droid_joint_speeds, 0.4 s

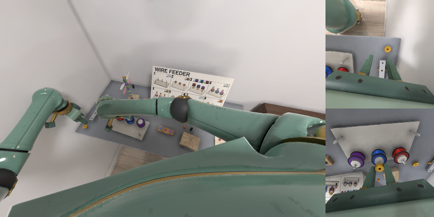R joints 56 -14 -82 61 65 -109 134, 446 100 88, 31 -14 -94, 42 91 0, 24. L joints 35 39 -32 83 86 -116 18, 477 349 91, 0 0 -100, 64 77 0, 38. Torso joints 418. Base. Head -15 58. Camera 108 -18 641, 51 -14 -85, -26 -97 0

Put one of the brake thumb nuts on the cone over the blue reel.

[-0.01, -0.01, -0.02, -0.05, -0.03, 0.06, -0.04, 1.00, 0.00, 0.00, 0.00, 0.00, 0.00, 0.00, 0.00, 0.66, 0.000, 0.000, 0.000, 0.000, 0.00, 0.00]
